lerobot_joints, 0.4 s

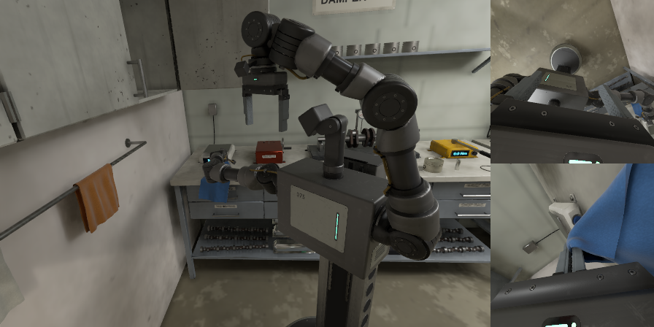R joints 52 75 121 61 18 -17 -157, -199 -1018 1005, -53 -78 -35, 44 10 -89, 4. L joints 166 -7 -122 52 18 115 -106, 316 -41 1469, 0 0 -100, 0 -100 0, 110. Torso joints 678. Camera 764 424 1611, -59 -73 -36, -76 64 -6
{"right_j1.pos": 52.3, "right_j2.pos": 74.6, "right_j3.pos": 121.0, "right_j4.pos": 60.7, "right_j5.pos": 18.3, "right_j6.pos": -16.6, "right_j7.pos": -156.5, "right_grip.pos": 3, "left_j1.pos": 166.2, "left_j2.pos": -7.3, "left_j3.pos": -122.3, "left_j4.pos": 52.1, "left_j5.pos": 18.3, "left_j6.pos": 115.5, "left_j7.pos": -105.7, "left_grip.pos": 100, "t1.pos": 678.3}

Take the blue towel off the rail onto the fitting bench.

{"right_j1.pos": 50.7, "right_j2.pos": 79.6, "right_j3.pos": 128.7, "right_j4.pos": 62.2, "right_j5.pos": 6.9, "right_j6.pos": -15.6, "right_j7.pos": -154.0, "right_grip.pos": 0, "left_j1.pos": 166.1, "left_j2.pos": -7.3, "left_j3.pos": -122.4, "left_j4.pos": 52.1, "left_j5.pos": 18.4, "left_j6.pos": 115.5, "left_j7.pos": -105.7, "left_grip.pos": 100, "t1.pos": 678.4}
